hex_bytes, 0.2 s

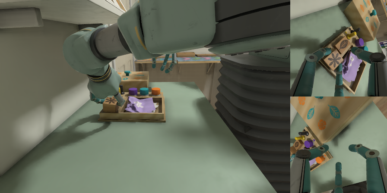R 75 142 784, -37 93 -9, 90 38 22, 60, tips 0 -38 147, 33 19 146, -33 19 146. L -120 186 504, -2 70 71, 18 -70 69, 56, tips 0 45 146, 29 -15 151, -27 -13 151. Base. Camera 261, -1 35 94, 100 3 0

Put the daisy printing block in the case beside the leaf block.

8008008008008008009408008008008008008008008008008237F88438B976778EB69800800800800800800800800800800800800
